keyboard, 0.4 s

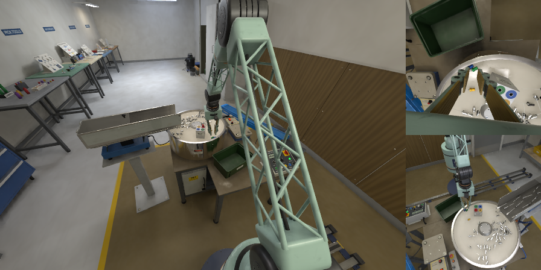R 83 695 865, 6 99 11, -99 7 -11, 26. Camera 769, 0 64 77, 100 0 0

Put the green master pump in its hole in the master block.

> a11 r2 s4 i1 e30 j4
